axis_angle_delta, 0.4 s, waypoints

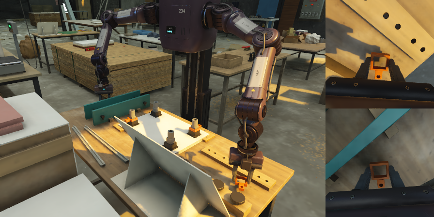R 332 -412 37, 0 0 -100, 76 -65 0, 41. L 429 546 35, 0 0 -100, -43 90 0, 41. Base. Camera 1128 744 625, -70 -58 -42, -65 76 1

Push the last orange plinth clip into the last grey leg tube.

right position: -1.4 3.3 8.3; rotation: 0.01 -0.01 -1.00 12.5; gripper: 0.1
left position: -0.1 -7.0 3.5; rotation: 0.00 -0.01 -1.00 6.7; gripper: 3.1
base: 0.0 0.0 0.0
